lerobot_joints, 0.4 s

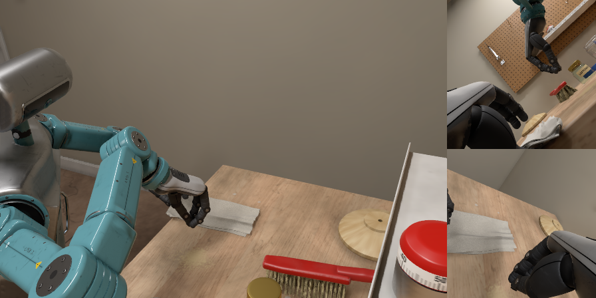R joints 142 65 -92 138 85 -88 73, 458 -231 87, -1 0 -100, 100 0 -1, 0, tips 14 47 123, 22 51 125, 6 51 124. L joints 73 33 -77 139 -11 -53 68, 471 -64 27, 53 -59 -61, -41 46 -79, 42, tips 15 -18 124, 21 -75 125, 4 -75 125. Torso joints 130. Camera 330 -939 642, 25 84 -48, 95 -31 -5
{"right_j1.pos": 141.6, "right_j2.pos": 65.2, "right_j3.pos": -92.5, "right_j4.pos": 137.6, "right_j5.pos": 85.3, "right_j6.pos": -87.6, "right_j7.pos": 72.8, "right_grip.pos": 0, "right_thumb_x.pos": 14.2, "right_thumb_y.pos": 47.1, "right_thumb_z.pos": 123.1, "right_index_x.pos": 21.8, "right_index_y.pos": 51.0, "right_index_z.pos": 125.0, "right_middle_x.pos": 5.8, "right_middle_y.pos": 51.0, "right_middle_z.pos": 124.1, "left_j1.pos": 73.2, "left_j2.pos": 32.5, "left_j3.pos": -77.2, "left_j4.pos": 138.9, "left_j5.pos": -11.0, "left_j6.pos": -53.3, "left_j7.pos": 68.3, "left_grip.pos": 43, "left_thumb_x.pos": 15.1, "left_thumb_y.pos": -18.3, "left_thumb_z.pos": 124.1, "left_index_x.pos": 21.0, "left_index_y.pos": -75.2, "left_index_z.pos": 125.0, "left_middle_x.pos": 3.7, "left_middle_y.pos": -74.8, "left_middle_z.pos": 125.4, "t1.pos": 129.8}

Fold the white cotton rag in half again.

{"right_j1.pos": 141.6, "right_j2.pos": 65.2, "right_j3.pos": -92.5, "right_j4.pos": 137.6, "right_j5.pos": 85.3, "right_j6.pos": -87.6, "right_j7.pos": 72.8, "right_grip.pos": 0, "right_thumb_x.pos": 19.8, "right_thumb_y.pos": 79.1, "right_thumb_z.pos": 104.2, "right_index_x.pos": 19.2, "right_index_y.pos": 28.3, "right_index_z.pos": 113.2, "right_middle_x.pos": 5.2, "right_middle_y.pos": 41.1, "right_middle_z.pos": 118.7, "left_j1.pos": 73.2, "left_j2.pos": 32.5, "left_j3.pos": -77.2, "left_j4.pos": 138.9, "left_j5.pos": -11.0, "left_j6.pos": -53.3, "left_j7.pos": 68.3, "left_grip.pos": 29, "left_thumb_x.pos": 15.3, "left_thumb_y.pos": -25.5, "left_thumb_z.pos": 124.1, "left_index_x.pos": 21.0, "left_index_y.pos": -68.4, "left_index_z.pos": 125.0, "left_middle_x.pos": 3.7, "left_middle_y.pos": -66.3, "left_middle_z.pos": 125.4, "t1.pos": 129.9}
